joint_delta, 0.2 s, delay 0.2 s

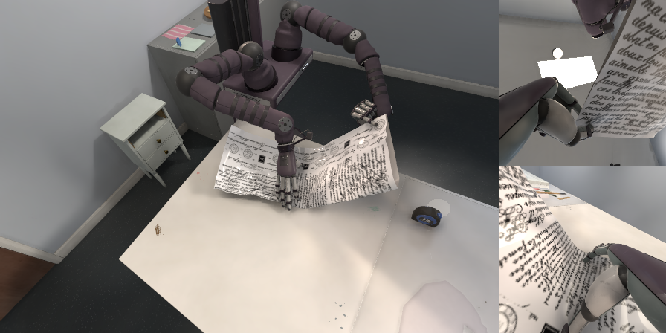R joints -79 -53 -100 119 52 -60 -65, 464 -529 903, 31 5 -95, 30 -95 6, 114, tips 18 -44 127, 21 116 138, 4 171 116, -18 161 111, -41 136 96. L joints -3 96 40 50 84 78 142, 634 -316 1110, 62 -66 43, 73 26 -64, 0, tips 14 -30 141, 15 -44 142, 7 -37 66, -9 -37 58, -23 -36 52. Torso joints 595. Camera 664 -994 1754, -40 42 -81, 83 54 -13

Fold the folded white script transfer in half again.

R469482487467496507495500t500500500i500499501r500500500l500500500 L472456489500465493469500t501486496i502513494m500500500r500500500l500500500
